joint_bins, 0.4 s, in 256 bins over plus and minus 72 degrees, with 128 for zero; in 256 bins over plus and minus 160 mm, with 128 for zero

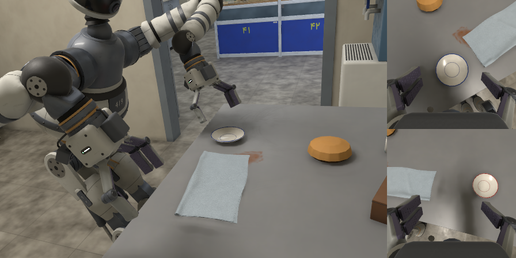R joints 163 93 61 110 -87 -79 6, 425 -427 130, 46 13 -88, 23 -97 -3, 120. L joints 139 28 72 129 -110 -66 79, 410 28 76, 47 -20 -86, -46 -88 -5, 120. Torso joints 357. Camera 705 -815 446, -38 83 -42, 92 36 -12

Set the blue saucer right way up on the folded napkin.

128 128 128 127 129 128 122 255 128 128 128 128 128 128 128 255 128
